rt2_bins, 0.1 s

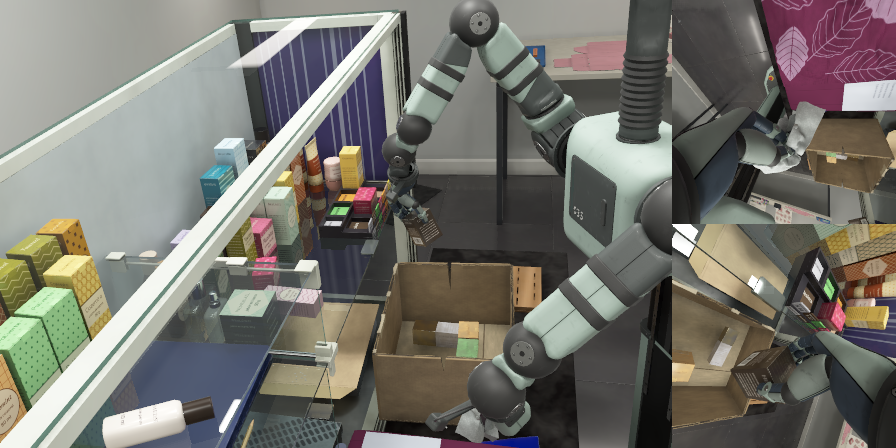R 350 -338 379, -52 13 -84, 42 -82 -39, 45, tips 17 12 105, 17 70 106, 3 68 107, -11 66 102. L 415 226 359, 3 -93 -36, 55 -28 79, 0, tips 8 -38 103, 18 -40 105, 3 -44 108, -10 -38 102. Base. Camera 702 966 1093, -11 -88 -46, -98 19 -11

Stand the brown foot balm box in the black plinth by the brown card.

0 128 117 134 116 118 98 161 128 128 128 128 128 128 128 128 128 128 128 128 128 128 128 128 128 128 255 128 128 128 128 128 128 128 128 128 128 128 128 128 128 128
